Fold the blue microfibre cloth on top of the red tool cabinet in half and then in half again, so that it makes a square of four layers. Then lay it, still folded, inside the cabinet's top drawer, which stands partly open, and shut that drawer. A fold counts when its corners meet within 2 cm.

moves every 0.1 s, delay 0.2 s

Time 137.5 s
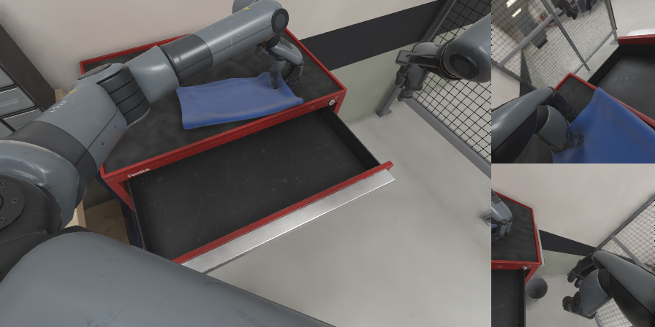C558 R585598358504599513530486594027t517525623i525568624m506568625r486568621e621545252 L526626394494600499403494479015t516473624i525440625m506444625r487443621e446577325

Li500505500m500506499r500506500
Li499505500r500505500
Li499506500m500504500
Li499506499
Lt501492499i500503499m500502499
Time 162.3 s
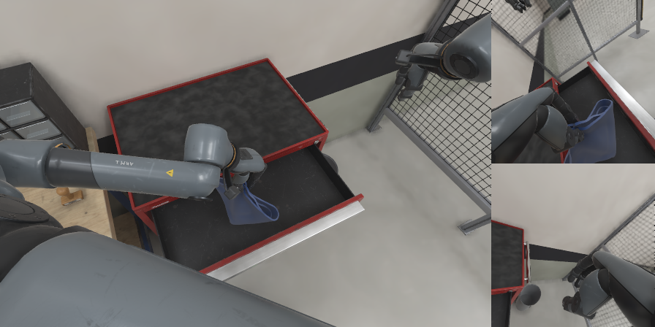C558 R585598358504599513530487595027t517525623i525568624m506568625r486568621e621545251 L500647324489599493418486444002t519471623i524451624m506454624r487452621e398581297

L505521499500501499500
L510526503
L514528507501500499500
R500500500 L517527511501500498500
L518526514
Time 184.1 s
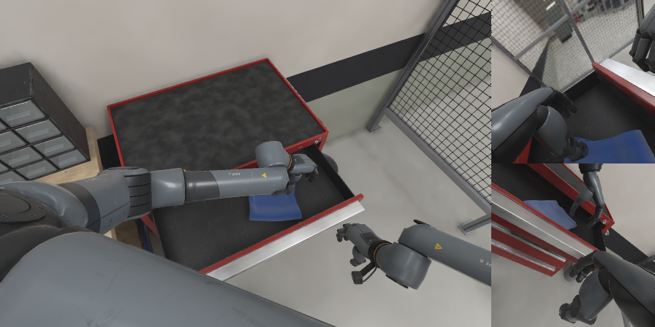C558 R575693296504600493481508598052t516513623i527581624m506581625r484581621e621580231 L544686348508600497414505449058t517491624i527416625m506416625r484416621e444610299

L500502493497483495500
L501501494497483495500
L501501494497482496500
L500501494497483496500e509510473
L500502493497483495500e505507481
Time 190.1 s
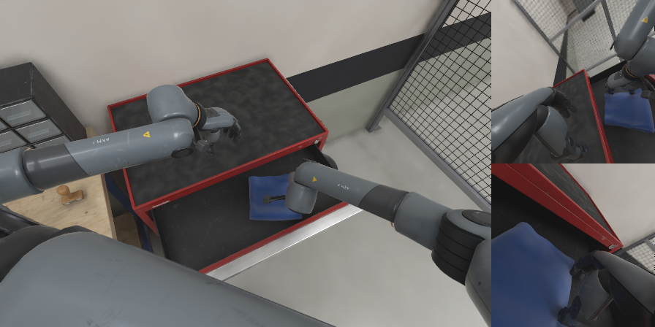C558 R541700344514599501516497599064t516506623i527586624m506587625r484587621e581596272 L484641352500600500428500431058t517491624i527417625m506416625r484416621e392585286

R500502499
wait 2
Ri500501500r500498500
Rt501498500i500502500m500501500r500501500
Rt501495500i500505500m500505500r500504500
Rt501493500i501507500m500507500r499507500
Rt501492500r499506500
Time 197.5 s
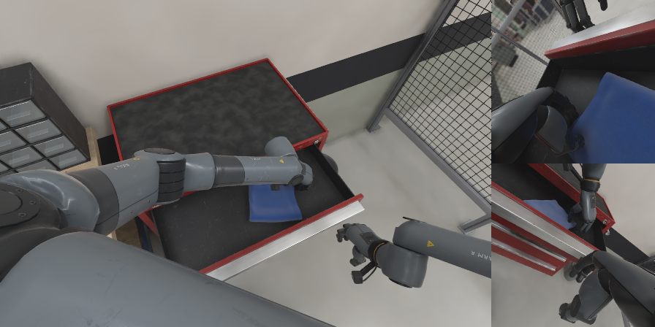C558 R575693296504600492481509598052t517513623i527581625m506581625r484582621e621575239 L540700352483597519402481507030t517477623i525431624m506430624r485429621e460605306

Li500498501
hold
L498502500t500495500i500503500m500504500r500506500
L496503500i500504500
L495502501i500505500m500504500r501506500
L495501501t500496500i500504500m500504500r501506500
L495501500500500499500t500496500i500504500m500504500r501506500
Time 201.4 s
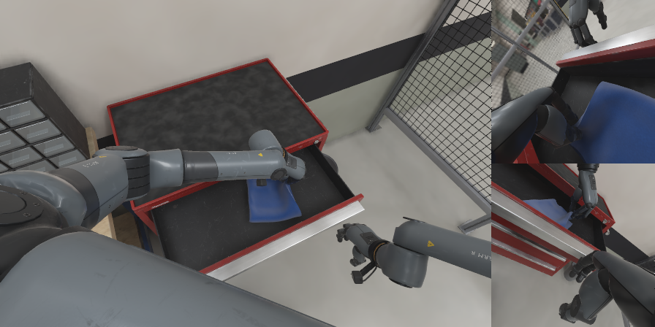C558 R575693296504600492481509598052t517513623i527581625m506581625r484582621e621575239 L534690351494598518401492508001t516467625i524450625m506449625r487452621e443604306

L495488494
L496491495
L497495498
hold
hold
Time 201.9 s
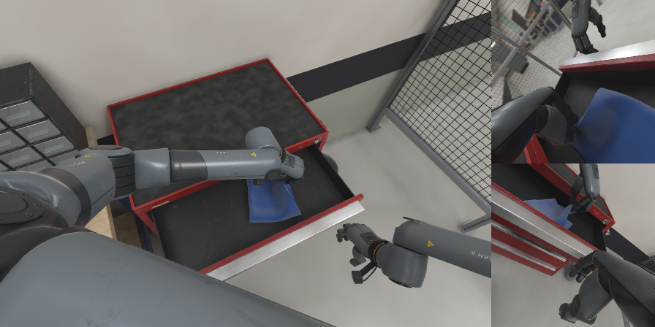C558 R575693296504600492481509598052t517513623i527581625m506581625r484582621e621575239 L532684349494598518401492508001t516467625i524450625m506449625r487452621e437603306

hold
L502505501500500498500
L504511503501501496500
L505513503501501495500
L506512504501500495500
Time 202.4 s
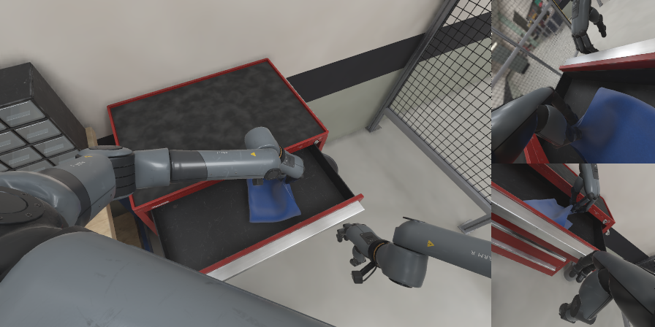C558 R575693296504600492481509598052t517513623i527581625m506581625r484582621e621575239 L532685349496598518401494508001t516467625i524450625m506449625r487452621e437603306

L505513503501500496500
L504514502501501497500
L503514502
L504513501
L503512501
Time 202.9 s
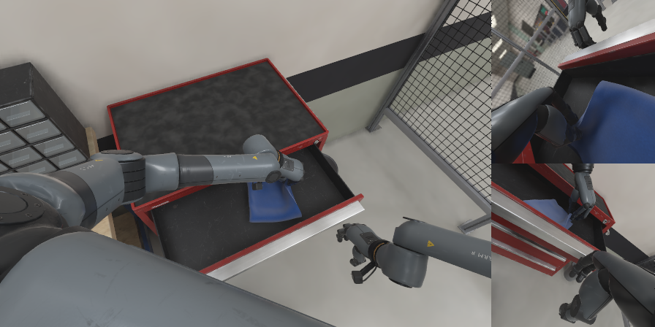C558 R575693296504600492481509598052t517513623i527581625m506581625r484582621e621575239 L535693351503598520400501510001t516467625i524450625m506449625r487452621e441605305

L502510501
L500505501
hold
hold
hold
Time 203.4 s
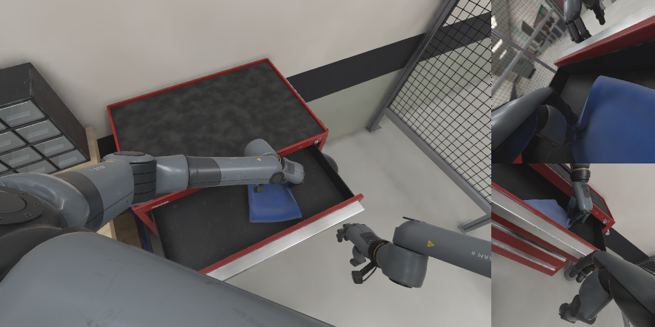C558 R575693296504600492481509598052t517513623i527581625m506581625r484582621e621575239 L536697352503598520400501510001t516467625i524450625m506449625r487452621e446606305

L500501500
Lt502483495i499507498m500504498r500499500
Lt501491497i500496501m500498499r499493500
L501500500t501499498i501491500m500491499r499490500
L502500500t501503499i501490500m500490499r499487500
Li501487500m500490500r499490500
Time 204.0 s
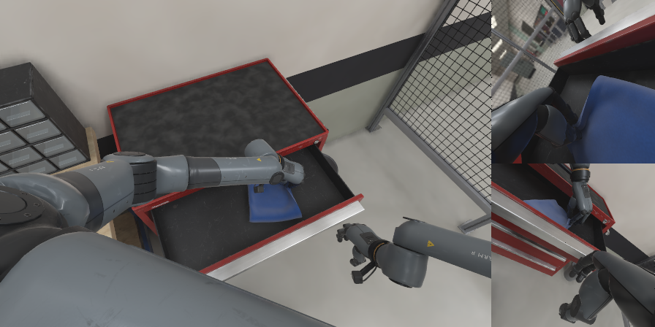C558 R575693296504600492481509598052t517513623i527581625m506581625r484582621e621575239 L536697352503598520400501510002t516466624i524449625m506448625r487451621e446606305

Lt501504500i501491498m500495500
Lt500503500i500497499m500499500
Li500502499
Lt500500501i500499500m500499500r500502500
Lt501494499i500501500m500501500r500503500
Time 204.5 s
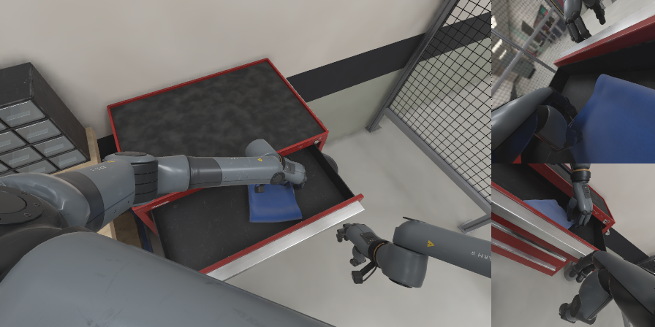C558 R574693296504600492481509598052t517513623i527581625m506581625r484582621e621575239 L537697352503598520400501510017t517469623i525435624m506436624r486437621e447606305

Lt501489497i500503499m500502499
Lt501487496i500506499m500503499r500502500
Lt501491498i500504499
Lt500496500
Lt500498500m500501500r500501500
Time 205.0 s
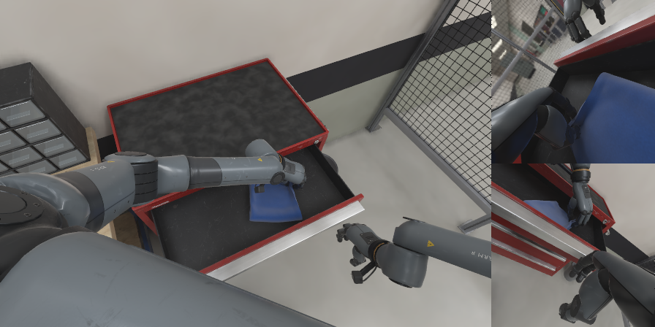C558 R575693296504600492481509598052t517513623i527581625m506581625r484582621e621575239 L537697352503598520400501510005t518460621i525439623m506439623r486440621e447606305

Lt500499500i500501500r500501500
L501500500t500503500i500499500m500500501r500499500
L502500500t499509502i500498501m500497501r500496500
Lt499512502i500496501m500496501r499494500
L501500499t499511502
Lt500508501
Lt500506501
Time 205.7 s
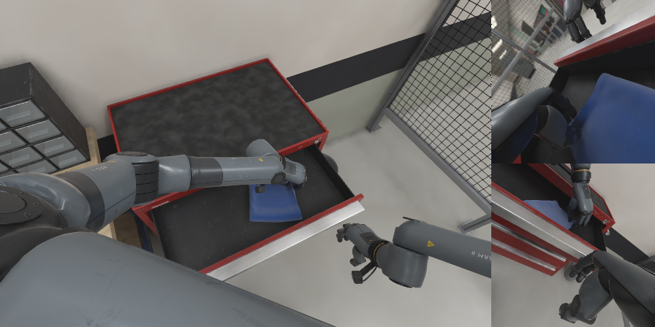C558 R575693296504600492481509598052t517513623i527581625m506581625r484582621e621575239 L538697352503598520400501510013t517466623i525437624m506436625r486437621e447606305

L500500500
hold
hold
L498500500500499497500t500497500i500502500m500501500r500504500
L496499500500499495500t501492498i500503499m500502499r501506500
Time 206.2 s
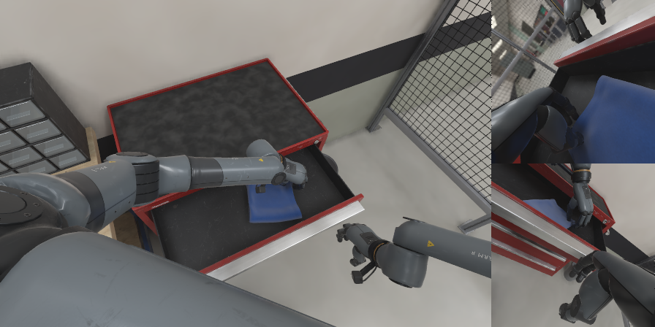C558 R575693296504600492481509598052t517513623i527581625m506581625r484582621e621575239 L538697351503598520400501510023t516474624i525435625m506435625r486435621e448606305

L495499500500501493500t501487497i500506499m500504499
L497499500499501492500t502485496i499507498m500505498r500504500
hold
L500500501i500504499r500502500
hold
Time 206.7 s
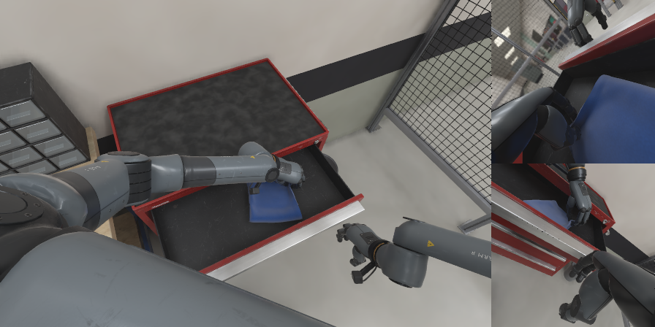C558 R575693296504600492481509598052t517513623i527581625m506581625r484582621e621575239 L537697352513597520401512510005t518462621i525441623m506439623r486441621e444606305

Lt500495499m500502500
Lr500501500
L499498499i500504499r500501500
L498495499t500494498i500505499m500502500r500502500
L497491499m500503500
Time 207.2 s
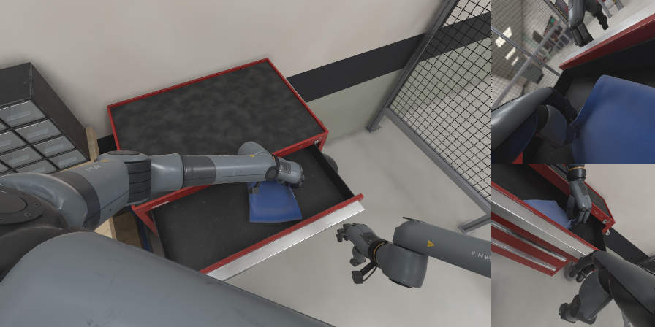C558 R575693296504600492481509598052t517513623i527581625m506581625r484582621e621575239 L537697352514597520401512510003t518460622i525441624m506441623r487443621e444606305

L497489499
L496488499t501493498i500506498m500503499r500501500
L497489499500500499500r500501500
L497491499
Lr500501500
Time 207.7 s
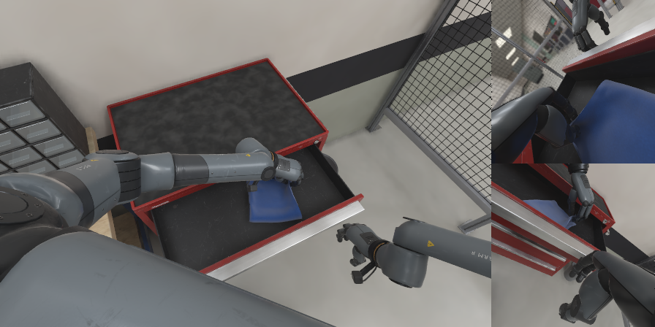C558 R575693296504600492481509598052t517513623i527581625m506581625r484582621e621575239 L535691351514597520401512510002t517460622i525441624m506442624r487445621e439605305

hold
hold
hold
hold
L501504501
L502508501
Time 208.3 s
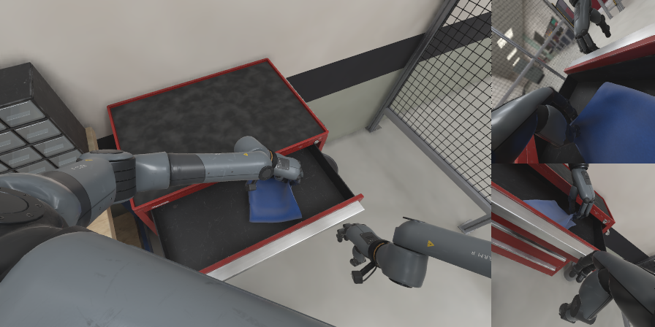C558 R575693296504600492481509598052t517513623i527581625m506581625r484582621e621575239 L535690351514597520401513510002t517460622i525441624m506442624r487446621e437605305

L503510502
L504510501
L503508501
L502505501
L500502501
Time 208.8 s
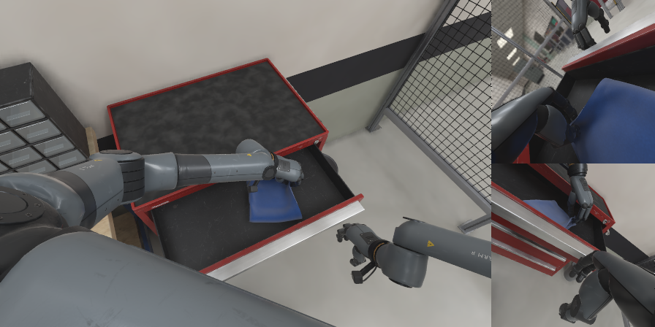C558 R575693296504600492481509598052t517513623i527581625m506581625r484582621e621575239 L536694352514597519401513510002t517460622i525441624m506442624r487446621e441605305

hold
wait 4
L501500500r500499500
L502500500t500502500i500499500m500496500r499493500
L503500499t500514502i501489501m500488501r499486500
L503499499t499521502i501484501m500485501r499484500
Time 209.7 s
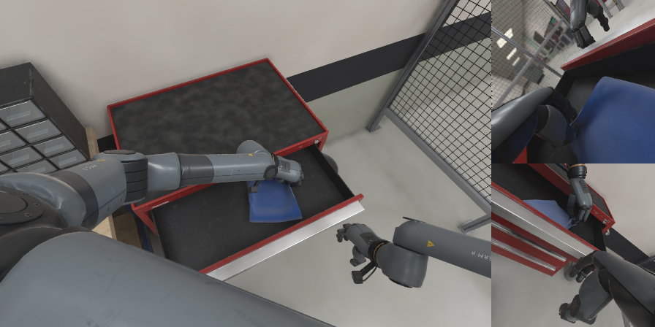C558 R575693296504600492481509598052t517513623i527581625m506581625r484582621e621575239 L536695352514597520401513510002t517460622i525441624m506442624r487446621e443605305

L504497500t499519501i501486500m500487500
L505495500t500511500m500493500r499491500
L504492500t500504500
L503489499500499500500
L502485499498493501500
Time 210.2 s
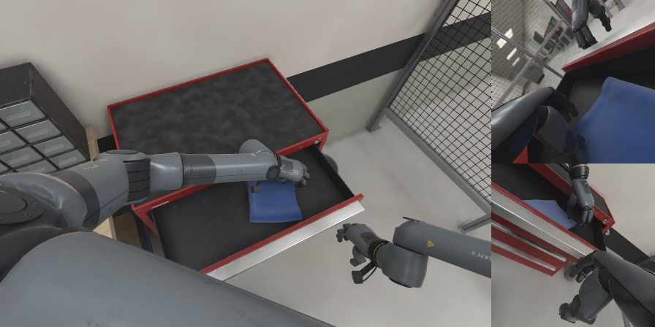C558 R575693296504600492481509598052t517513623i527581625m506581625r484582621e621575239 L538694352514597520401513510039t517481624i526426624m506426624r485428621e444605305

L502483500495487502500
L501482501494484502500e494508489
L501482501495484502500
L500482501495484503500
L500483502495484502500
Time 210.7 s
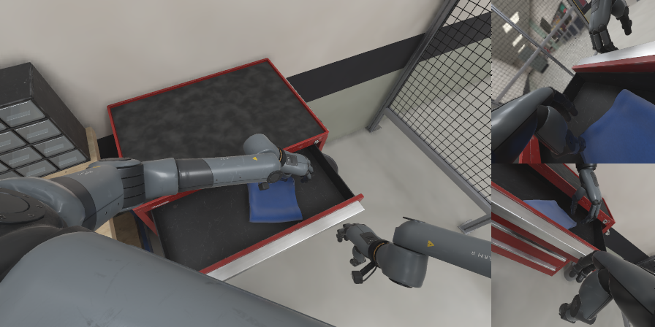C558 R575693296504600492481509598052t517513623i527581625m506581625r484582621e621575239 L539686352509598515401510493041t517482624i526425624m506425625r485425621e441608302

L500483503495483502500
L499483503495483502500
L499482503495484502500
L498482504495484503500
L498482504495484503500
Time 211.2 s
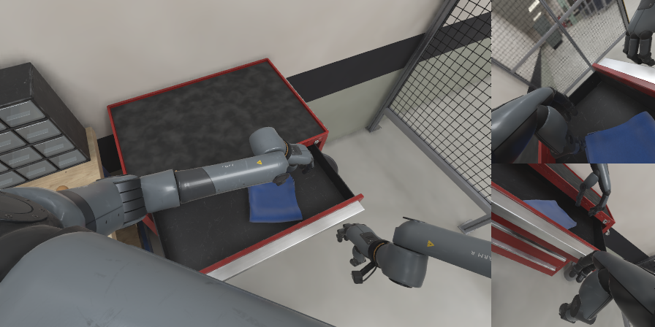C558 R575693296504600492481509598052t517513623i527581625m506581625r484582621e621575239 L539677353502600507408504462041t517482624i526425624m506425625r485425621e441613295

L498484503495485502500
L499490502497491501500
L500497501499497501500
L500500500
L500500500500500500500
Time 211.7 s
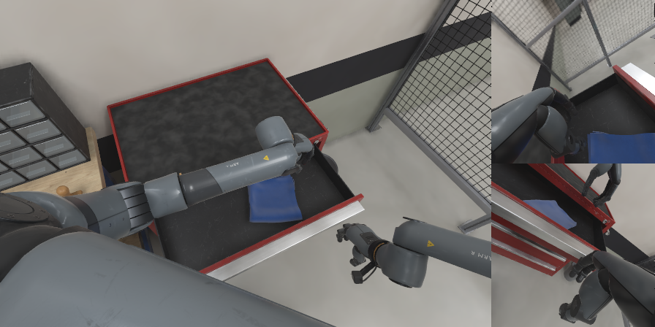C558 R574693296504600492481509598052t517513623i527581625m506581625r484582621e621575239 L538669354497600498421497439041t517482624i526425624m506425625r485425621e443614293

L500501500500501500500t500495500i500502500m500503500r500503500
L501504499501507502500i500504500m500505500r500505500
L502508499502514504500
L503510499503516504500i500499500m500501500
L503509499503517504500t500494499i500501500m500501500
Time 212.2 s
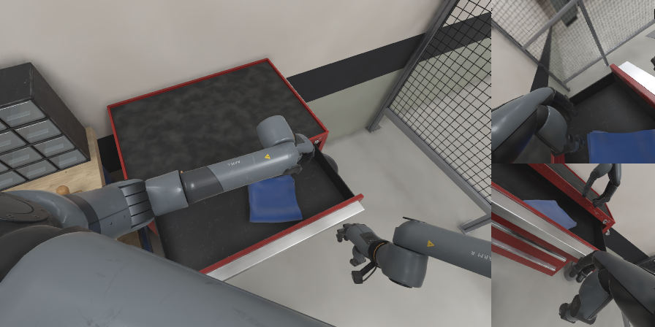C558 R575693296504600492481509598052t517513623i527581625m506581625r484582621e621575239 L538670354495600499417495445034t517478624i526427624m506429625r485428621e444614294

L503509498503517505500t500499500
L503509498503517504500t500498500i500501500
L502510499503517504500t500502500i500502500
L502510499502516505500
L503509498502516504500
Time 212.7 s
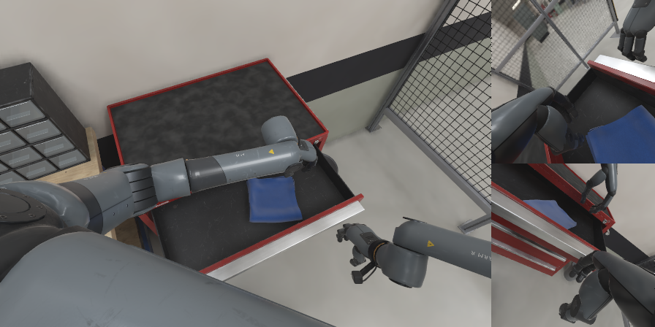C558 R575693296504600492481509598052t517513623i527581625m506581625r484582621e621575239 L539675353487599508404490474029t517475624i526429624m506430625r485430621e446610300

L503509498503517504500
L502511499503516504500
L502514499502513504500
L501521499501508502500
L501527499
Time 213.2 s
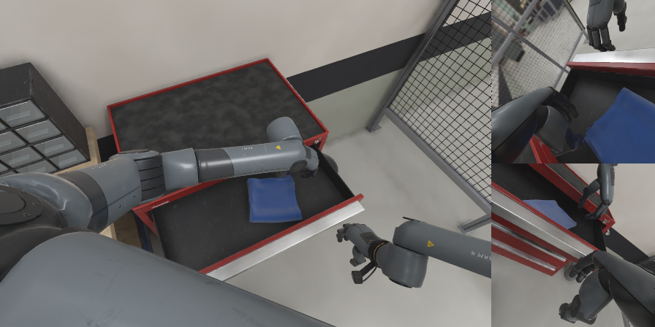C558 R575693296504600492481509598052t517513623i527581625m506581625r484582621e621575239 L541681353483597518402482503030t517476623i526430624m506430625r485430621e450606305

L500526499
L500520499500500500500
L500511500
hold
hold
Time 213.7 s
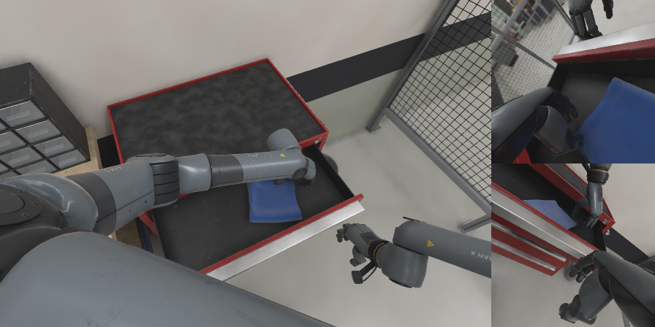C558 R575693296504600492481509598052t517513623i527581625m506581625r484582621e621575239 L541693353482597519402481507030t517476623i526430624m506430625r485430621e457606304

hold
L498502499
L498507500
L498510500
L499510500
L499510501
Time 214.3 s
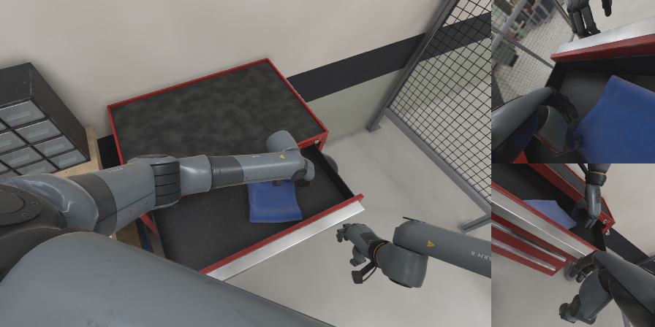C558 R575693296504600492481509598052t517513623i527581625m506581625r484582621e621575239 L540695353483597519402481507030t517476623i526430624m506430625r485430621e458607304

L499508501
L500506500
L499505500
hold
Li500499501
